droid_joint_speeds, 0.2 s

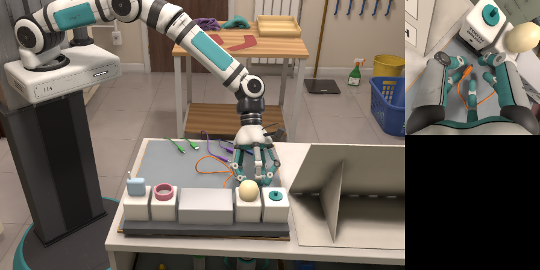R joints -28 64 63 128 -48 29, 788 226 912, 50 -40 -76, -77 -60 -20, 46, tips 0 -31 146, 29 -10 146, 18 25 146, -18 25 146, -29 -10 146. Torso joints 732. Base. Camera 1299 -414 1560, -64 56 -53, 67 75 0

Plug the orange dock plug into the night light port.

[0.01, -0.03, 0.06, -0.03, 0.05, 0.14, 0.71, 0.000, 0.000, 0.000, 0.000, 0.000, 0.000, 0.000, 0.000, 0.000, 0.000, 0.000, 0.000, 0.000, 0.000, 0.000, 0.000, 0.000, 0.000, 0.00]
